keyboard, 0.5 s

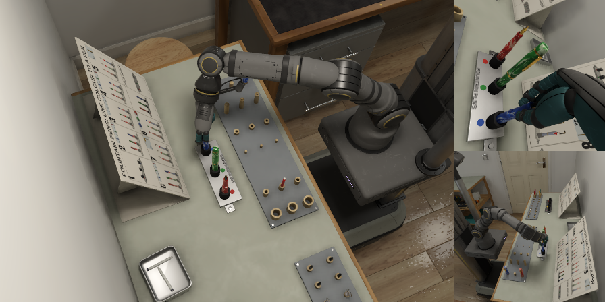R -19 1185 609, 1 100 1, -27 1 -96, 4, tips 12 30 105, 19 47 105, 3 46 104. Base. Camera 2148, 3 90 43, 100 -3 0

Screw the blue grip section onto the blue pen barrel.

> e39 x4
